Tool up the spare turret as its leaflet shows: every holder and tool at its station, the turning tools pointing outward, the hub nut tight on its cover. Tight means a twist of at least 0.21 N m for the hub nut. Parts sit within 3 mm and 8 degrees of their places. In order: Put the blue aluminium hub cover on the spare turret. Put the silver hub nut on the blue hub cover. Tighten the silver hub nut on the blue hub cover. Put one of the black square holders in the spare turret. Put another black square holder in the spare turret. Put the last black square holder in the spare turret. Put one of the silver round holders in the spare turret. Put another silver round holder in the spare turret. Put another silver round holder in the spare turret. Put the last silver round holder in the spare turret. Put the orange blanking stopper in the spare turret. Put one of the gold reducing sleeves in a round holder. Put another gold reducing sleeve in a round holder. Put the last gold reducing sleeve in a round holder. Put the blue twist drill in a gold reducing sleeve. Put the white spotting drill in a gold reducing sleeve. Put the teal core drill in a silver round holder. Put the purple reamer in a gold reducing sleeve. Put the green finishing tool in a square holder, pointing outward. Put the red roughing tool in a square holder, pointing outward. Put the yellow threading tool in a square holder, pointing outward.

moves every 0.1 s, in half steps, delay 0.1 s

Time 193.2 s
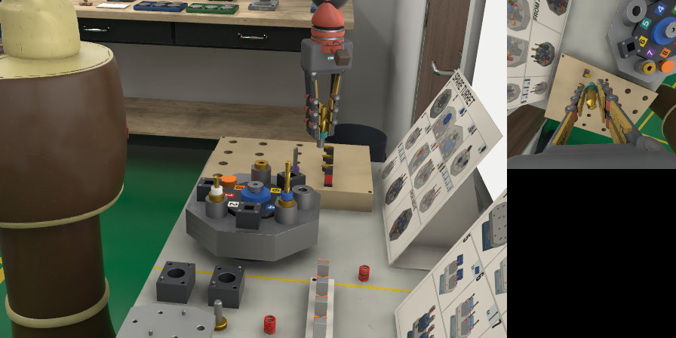C524 R541612547501600501404501470024e467470567

R465496380
R465496383
R466496389
R471496406
R478496427
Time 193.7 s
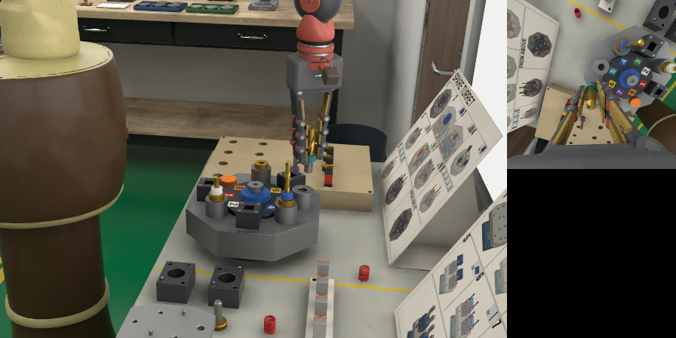C524 R532612516501600501404501470024e462471551

R486498456
R492502481
R497504495
R498504501
hold
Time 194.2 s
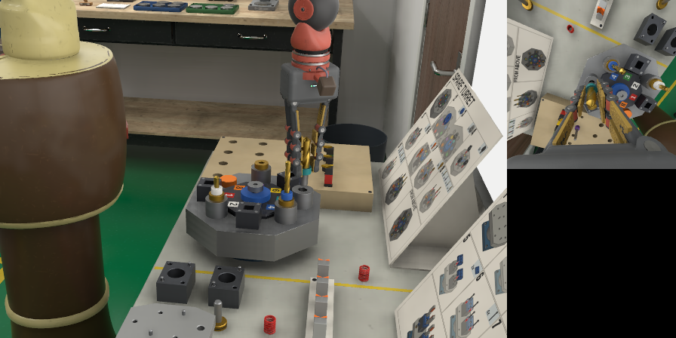C524 R530614507501600500404501470024e461473545

hold
hold
R496496501
hold
R497496502
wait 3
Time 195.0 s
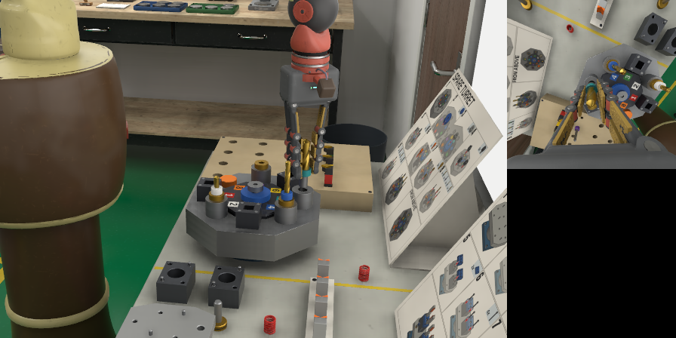C524 R529614507501600500404501470024e462473545

R496498501
R496502501
R497508502
R497510502
R497508502
R497502502
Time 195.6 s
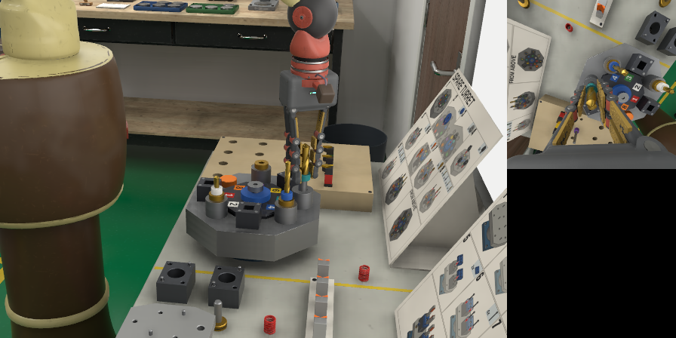C524 R529617507501600500404501470024e462475544

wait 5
R498494501
hold
hold
hold
R497506502
R497516502
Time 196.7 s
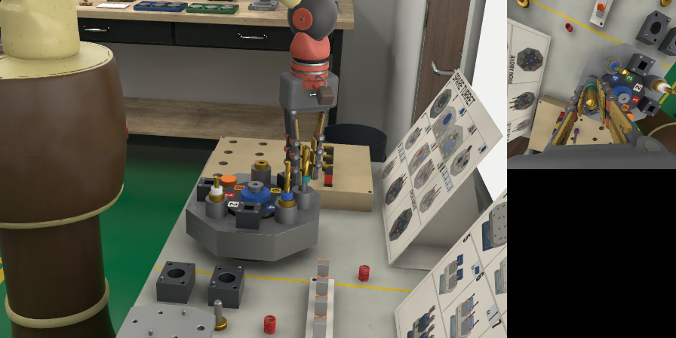C524 R529617507501600500404501470024e463475544

R497520502
R498516501500500500510
R497508502499500498509
hold
R497498502500500500500
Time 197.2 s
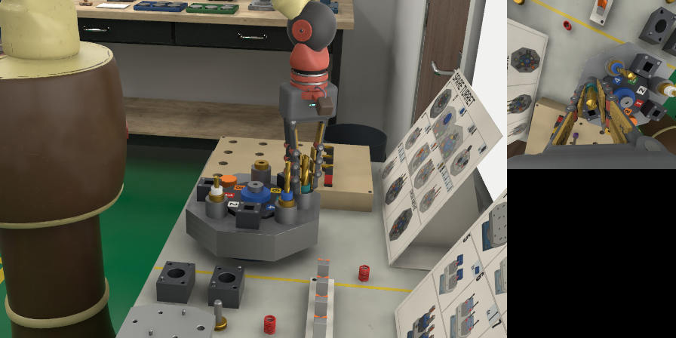C524 R529622507501600500404501470025e464478544

hold
hold
R498494501
R497480502
R497462502
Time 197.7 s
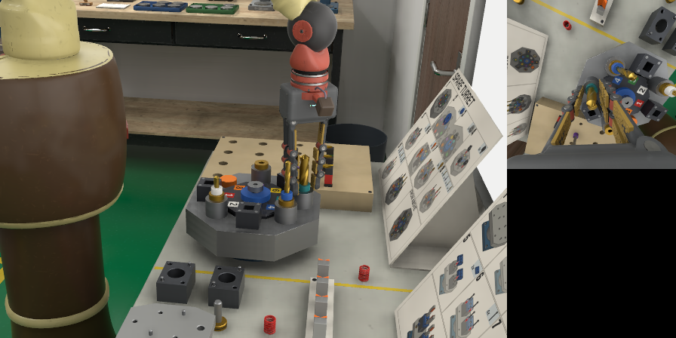C524 R529622507501600500404501471033e464478544

R497440502
R497428502
R497424507
R497434517
R498454538
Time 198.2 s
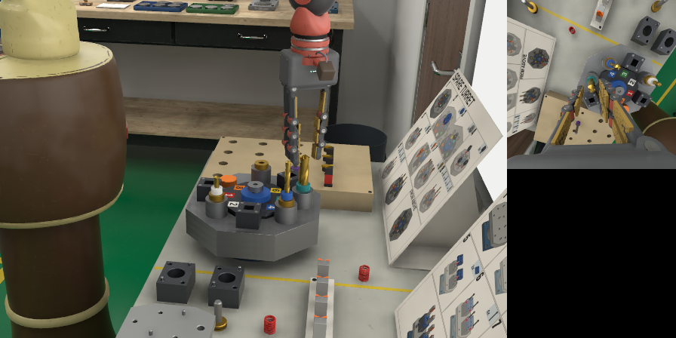C524 R529606508501600500404501471033e459469547

R498476563500500500497
R498492592
R500494612
R500494622
R497498624
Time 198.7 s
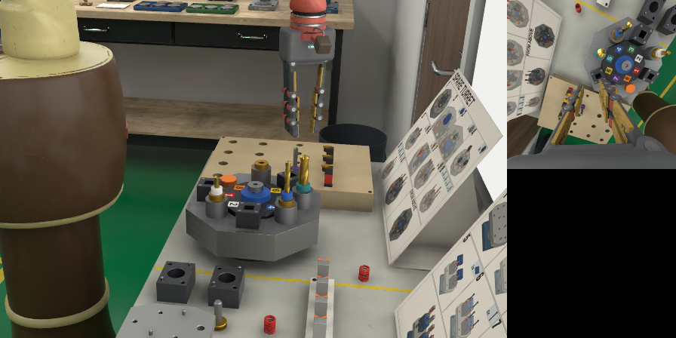C524 R530602530501600499404501471031e456462558

R496510623
R498524616
R498542599
R500554576
R499560547
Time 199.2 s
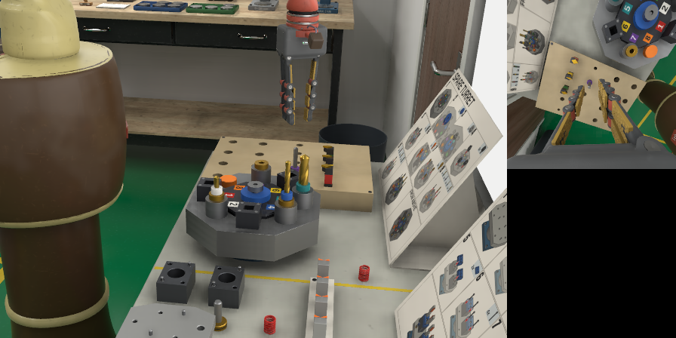C524 R530608560501600499404501471030e458462572

R496556522
R497544507
R498528501
R497512500
hold
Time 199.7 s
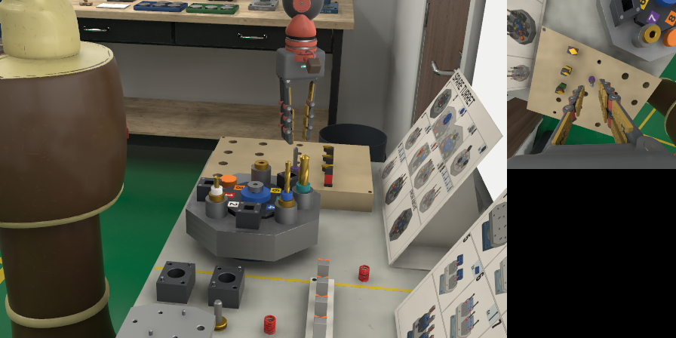C524 R530621564501600500404501470030e465469574

hold
hold
R498508501
R498522501
R498538501
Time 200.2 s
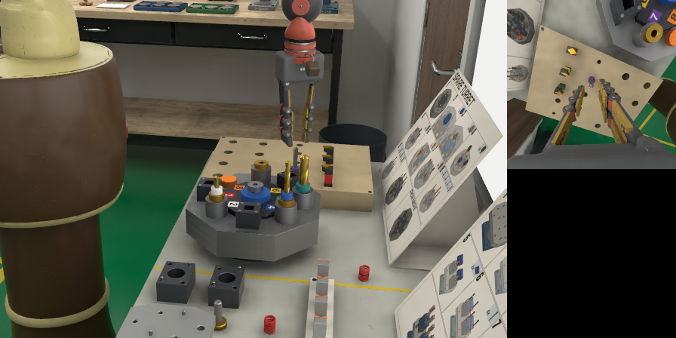C524 R530623564501600500404501471030e465470574

R500546500
R498552501
R498550501
R497540502
R498526501500500500479
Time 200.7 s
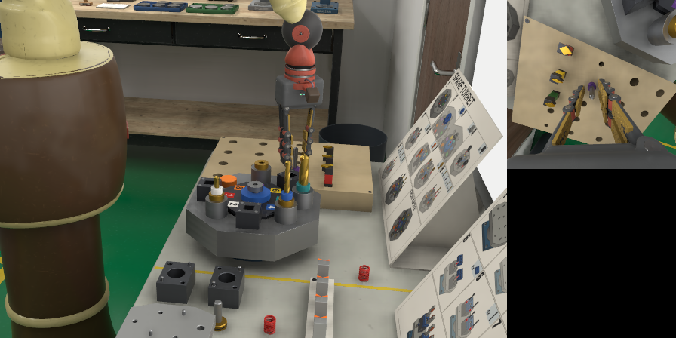C524 R530637564501600500404501471030e472480573

R496512501
R496504501
hold
hold
hold
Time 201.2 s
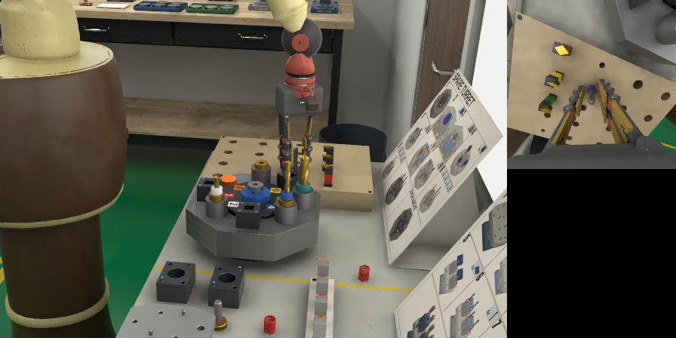C524 R530639564501600500404501471024e473482573

hold
hold
hold
R498480501
R498460501
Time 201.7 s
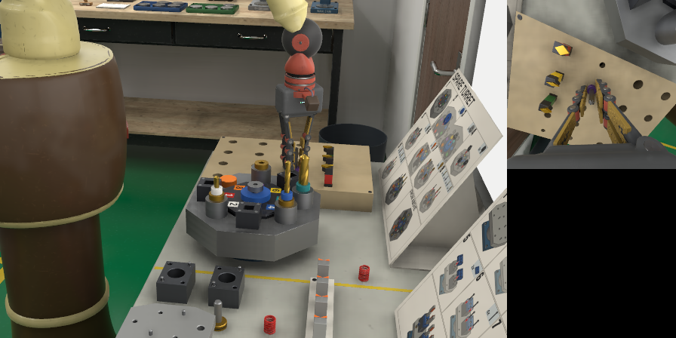C524 R530639564500600500404500471018e473482573

R497434502
R496418501
R495406496
R490406490500500500500
R482420474
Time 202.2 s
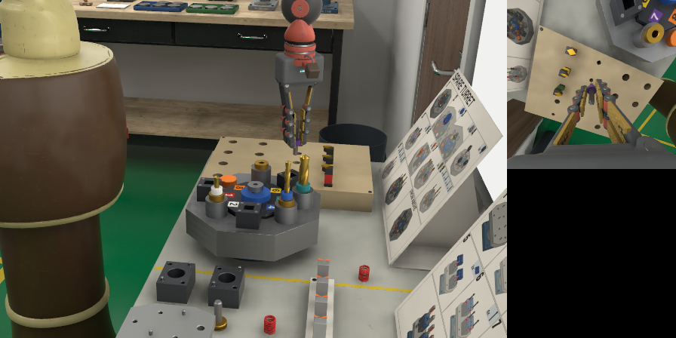C524 R530620564501600500404501471018e465470574

R471440455
R458466434
R450486418
R445496411
R448496415
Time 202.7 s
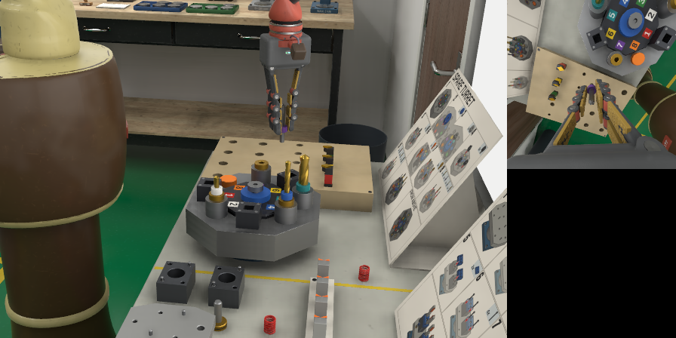C524 R520610548501600501404502471018e455461567

R455496429
R464498445
R477502467
R487506485
R495506496
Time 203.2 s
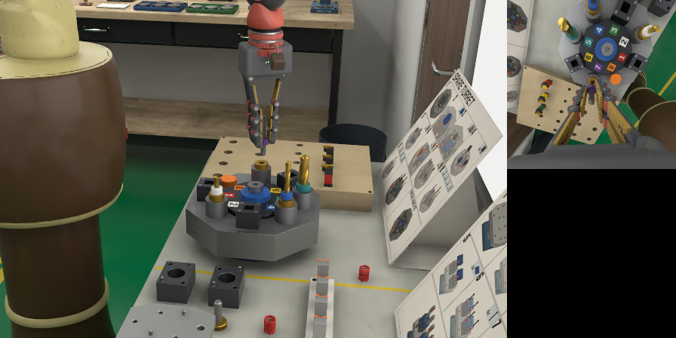C524 R511611532501600500404501471018e450460559

R497506500
hold
hold
hold
R497496502
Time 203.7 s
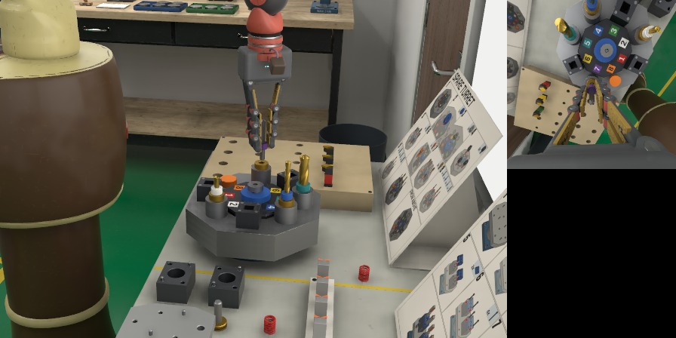C524 R511612532501600500404501471018e451461558

hold
R497500502
R497502502
R497508502
R498512501
R498510501
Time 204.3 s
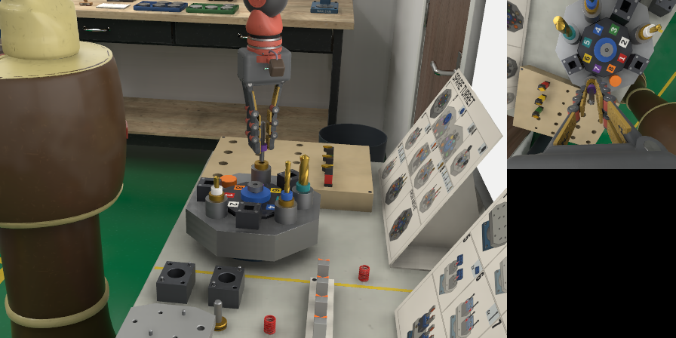C524 R511614532501600500404501471018e452462558

R498502501
hold
hold
R498508501
R498518501
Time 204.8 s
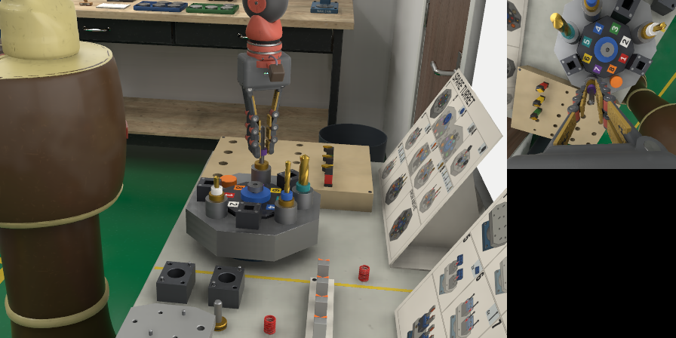C524 R511616532501600500404501471018e452462558

R498520501
R498516501500500500510
hold
R497500502
hold
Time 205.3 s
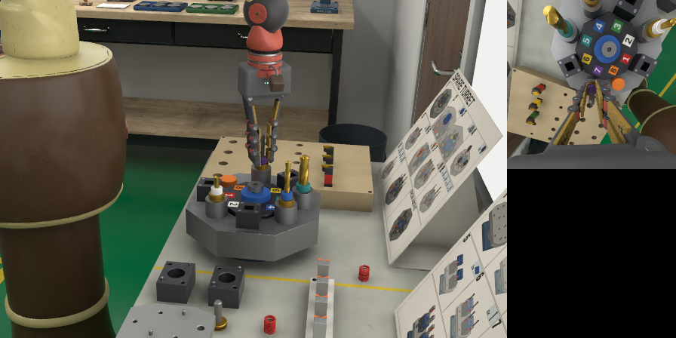C524 R511620532501600500404501471018e455465557

hold
hold
R496496501
R496484501
R496466501
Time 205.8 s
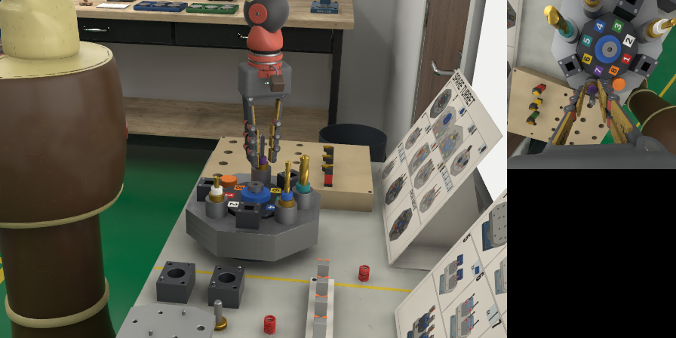C524 R511620532501600500404501471028e455465557

R497442502
R497428502
R501430504500504500500
R505442511500512500500
R520464525500530500500
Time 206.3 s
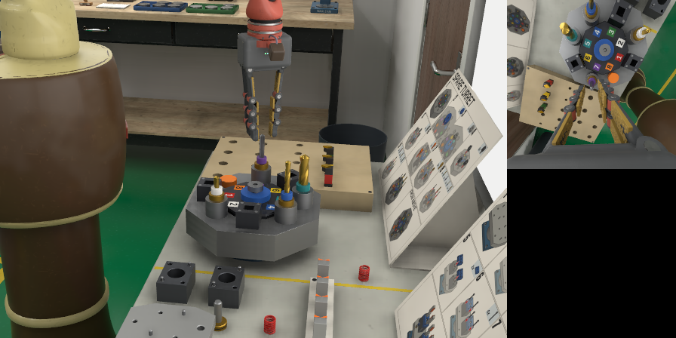C524 R511605533501600500404501473028e448457560

R535482539500550500497
R549494556501574502500
R559496571501590502500
R566496576502598499500
R567496578500602497500
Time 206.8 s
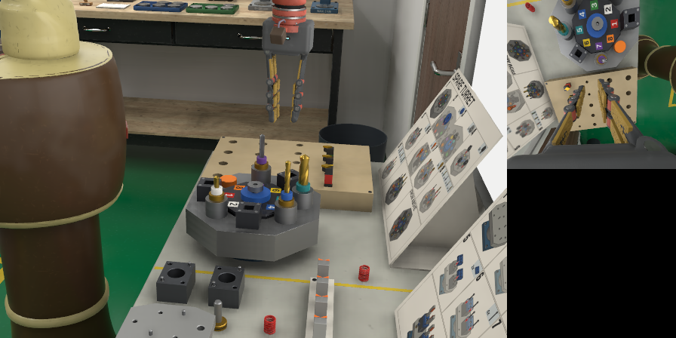C524 R524602546500600500406500533028e452457566

R564498577500602497500
R564504577502602499500
R567518575502602499500
R565538572502598499500
R554556563500582497500
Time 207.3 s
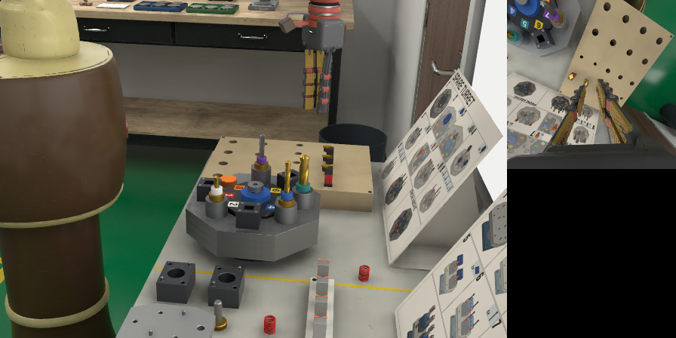C524 R542605566500600499472501596025e463464575

R541562547500564497500
R522562528502540496500
R509558513502520496500
R501546504
R496530501
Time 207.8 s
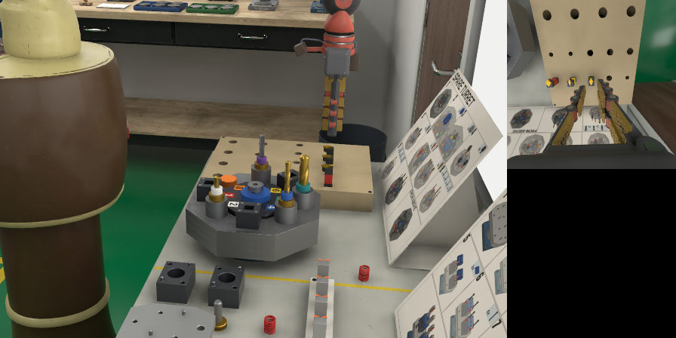C524 R551622576500600500514500599025e475477580

R497512500
R497502500500500500500
hold
hold
R498504501
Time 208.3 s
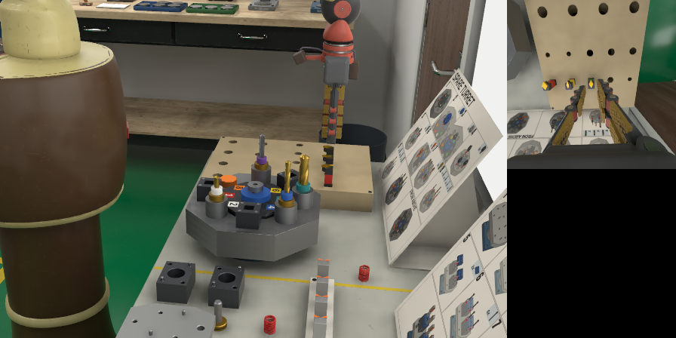C524 R551625576501600500514500599025e476480580

R498514501
R497526502
R497532500
R497536500
R498534501
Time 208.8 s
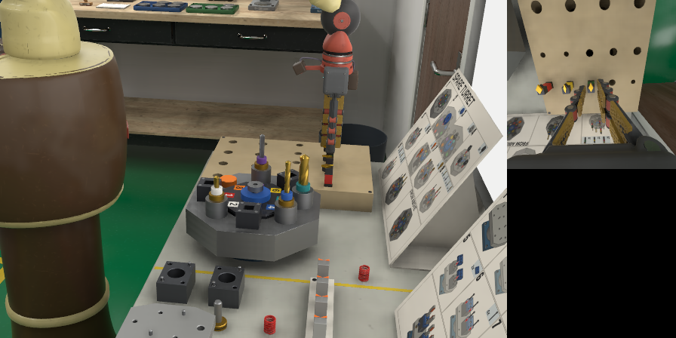C524 R551631575500600500514500599025e479484580

R498526501
R496516501499502498482
R497506500
R497502502500500500500
hold
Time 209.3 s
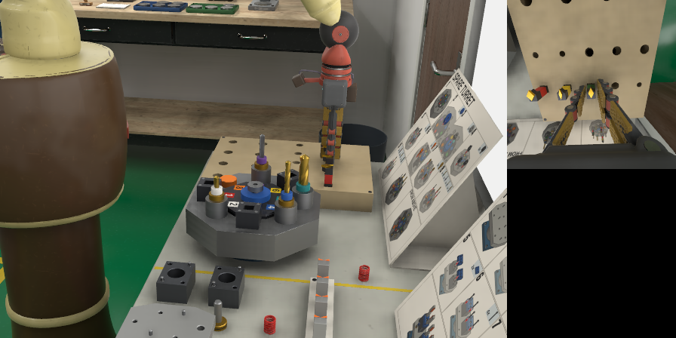C524 R551637575501600500514500599025e481488580

hold
hold
hold
hold
R497480500
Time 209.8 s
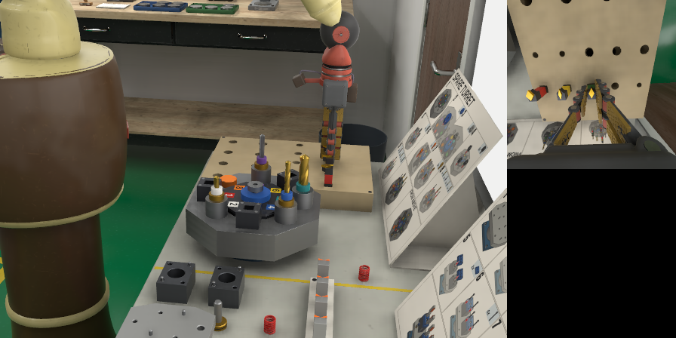C524 R551637576500600500514500599016e481489580

R497462500
R498434501
R496414501
R495400496500498500500
R489402488500492500500
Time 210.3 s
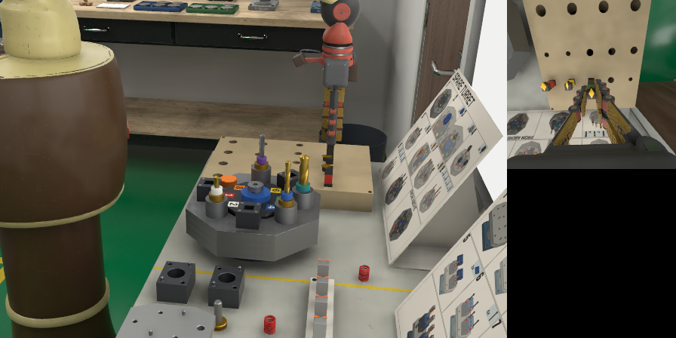C524 R551623575501600500514500599015e476481580

R480414468500482500500
R468434444501472502500
R457460418501460502500
R447482400498450501500
R440496390498444501500
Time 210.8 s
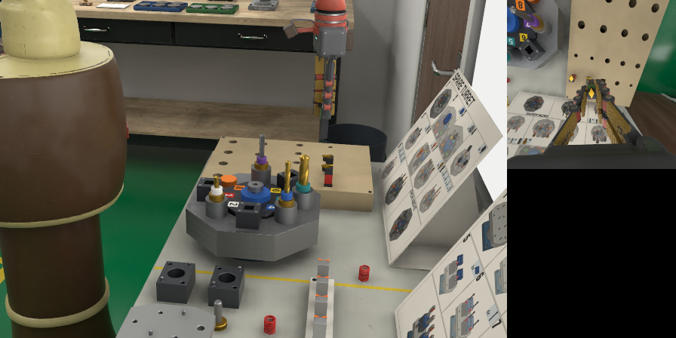C524 R541607558501600501483500599015e464466572

R439496389498442501500
R439496389498442501500
R439496392497442500500
R439496392497442500500
R437496390497440500500
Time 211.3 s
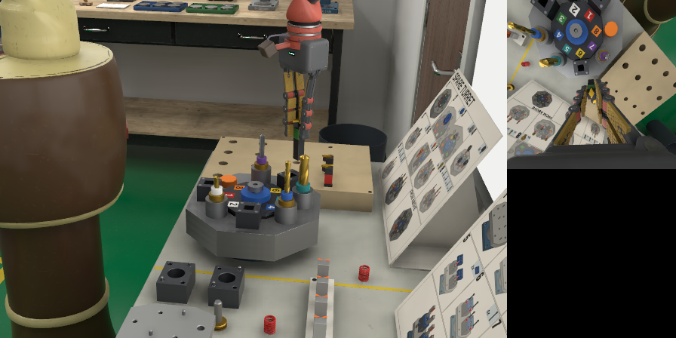C524 R527607531502600501439500579015e458464560

R439496389498440501500
R440496390498442501500
R441496392497444500500
R444498395497446500500
R451498412497454500500
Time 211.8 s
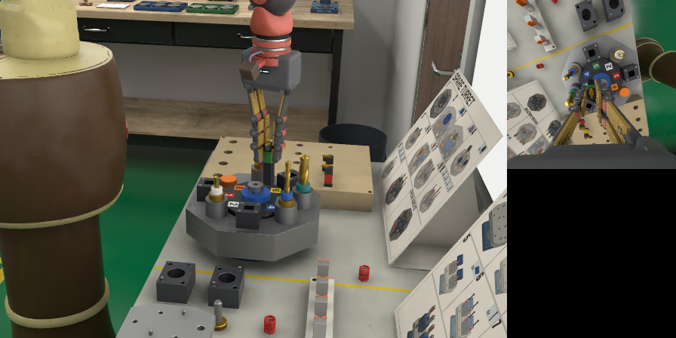C524 R511607502501600501407501537015e450463545

R462496432498464501500
R477498460498478501500
R489502481497488500500
R494506495
R496504501
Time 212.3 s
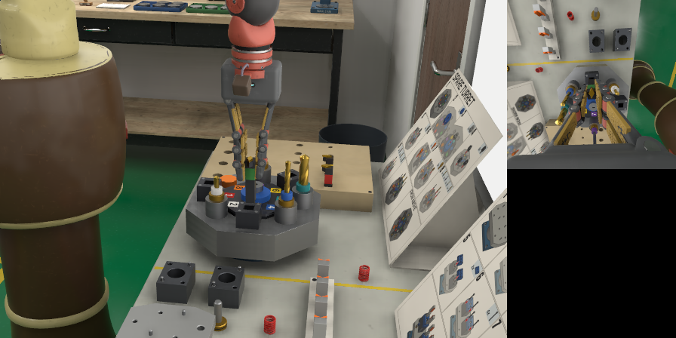C524 R505608488501600500401501514015e447465537

hold
R497498500500500500500
hold
hold
R498496501
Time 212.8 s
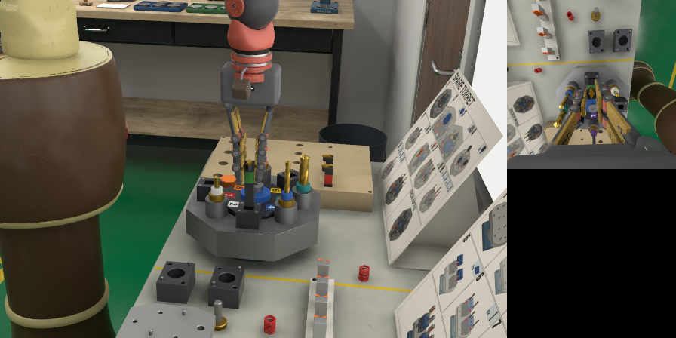C524 R504609488501600500401501514015e447466537

R497500502
R497508502
R497512502
R498508501
hold
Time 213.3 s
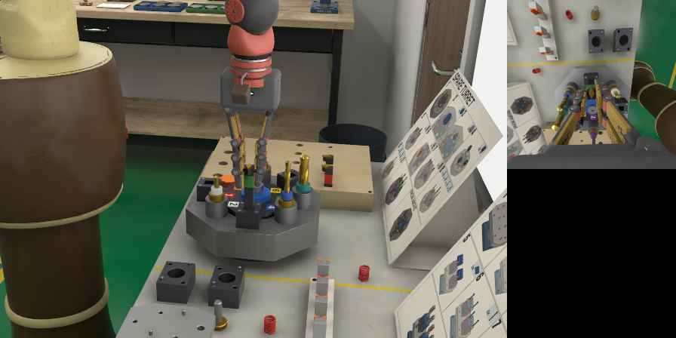C524 R504612488501600500401501514015e448467536

hold
R498496501
hold
hold
R498508501
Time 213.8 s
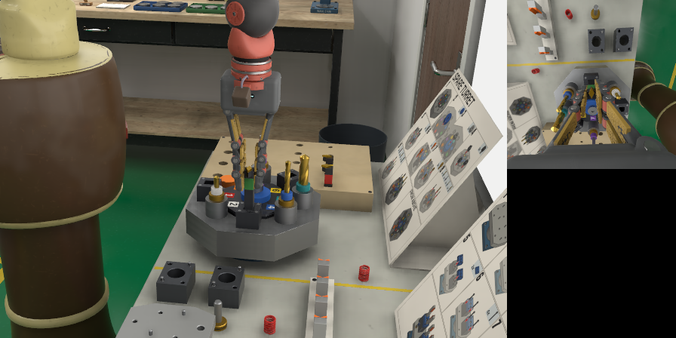C524 R504613488501600500401501514015e448468536

R500520503
R500522503
R500516500500500500510
R498506501499500498508
R498500501
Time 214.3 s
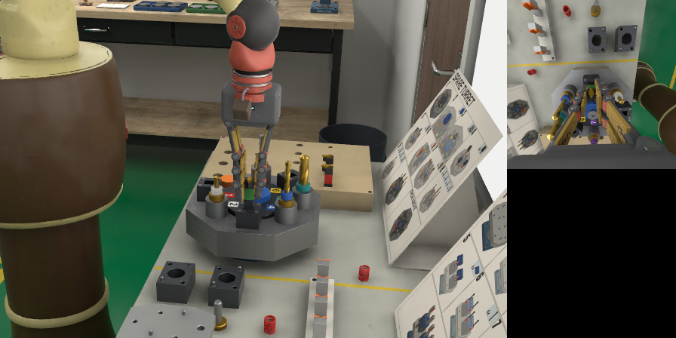C524 R504617488500600500401500514015e450471534

hold
hold
hold
R495492503
R495480503
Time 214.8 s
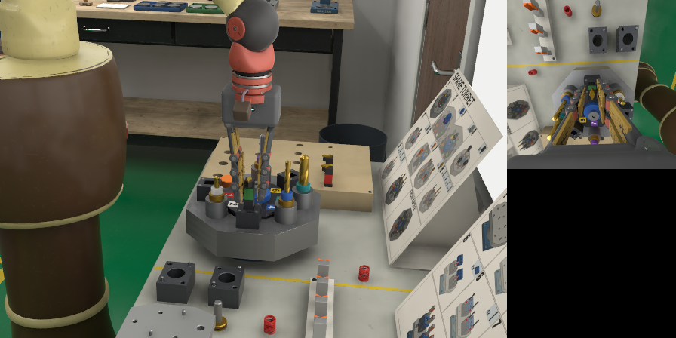C524 R505618488501600500401501514023e450471534

R497462502500502500500
R501440504500504500500
R506426513500510500500
R519424533501524502500
R535432556501538502503
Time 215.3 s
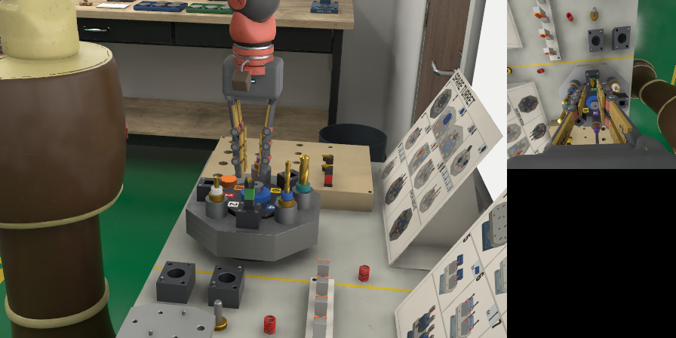C524 R506605490501600499402501520023e446464538

R552454578500556500500
R564476594500570500500
R570490603503576500500
R572496606503580500500
R572506606502580499500
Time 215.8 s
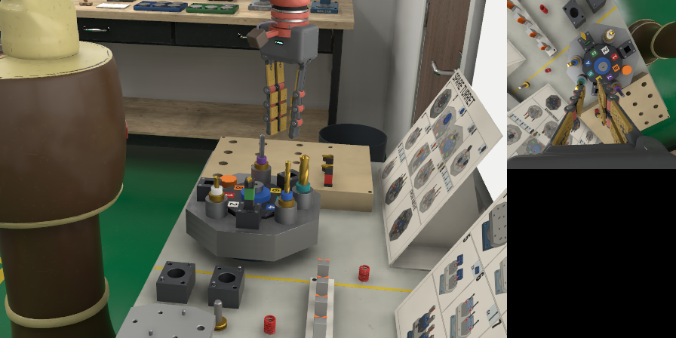C524 R522597513500600500429501571026e450460551

R572516606500580497500
R569536605502578499500
R567554599502576499500
R557568585502564499500
R544574567500550497500
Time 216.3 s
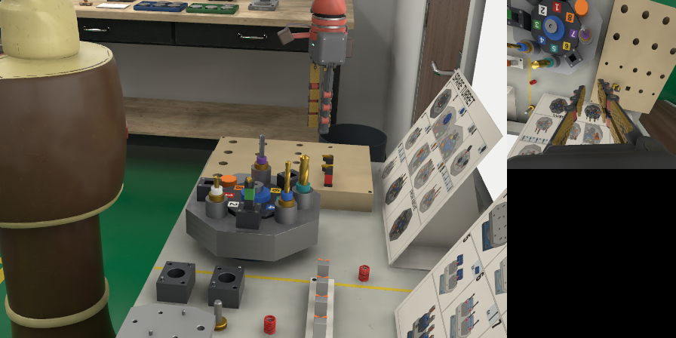C524 R543608542500600499498501600026e467470564

R526572540502530496500
R511564519502516496500
R502546506
R497530502
R496514501
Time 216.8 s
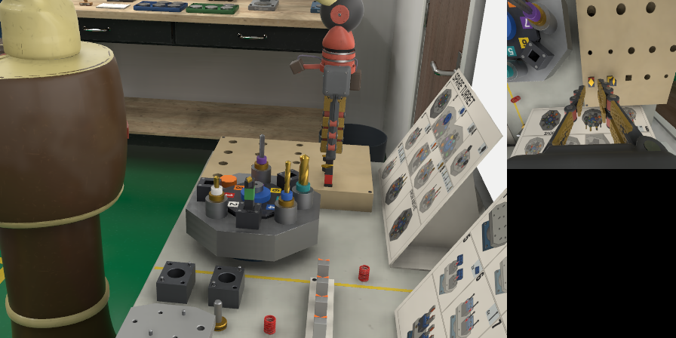C524 R547623548501600500514500599026e474479565

hold
hold
R498496501
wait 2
R498504501
R498514501500498500500
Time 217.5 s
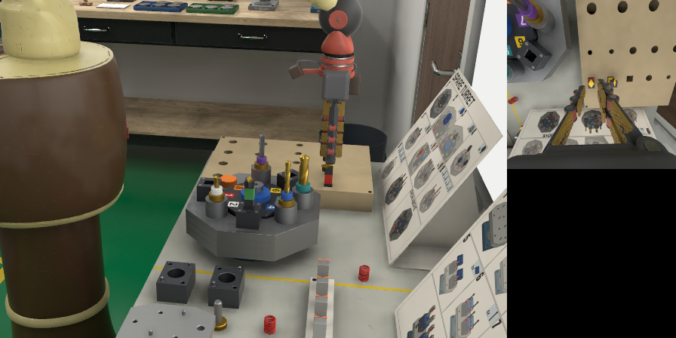C524 R547625548501600500514500599026e474480565

R496526501
R496532501500498500500
R497536502
R500534500
R498526501
